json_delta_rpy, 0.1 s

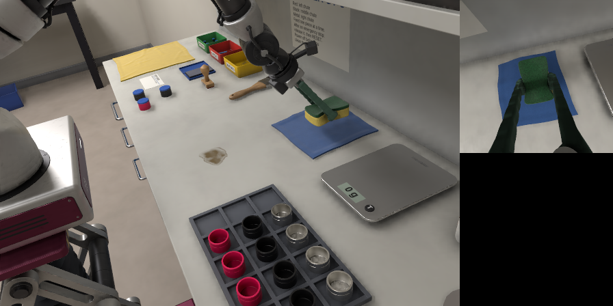R 733 60 70, 59 -2 -81, -2 -100 1, 50. Camera 265 -644 541, 23 79 -56, 91 -38 -16

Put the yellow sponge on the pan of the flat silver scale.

{"arm": {"position": {"x": -0.9, "y": -22.6, "z": 0.5}, "grip": 0.51}}
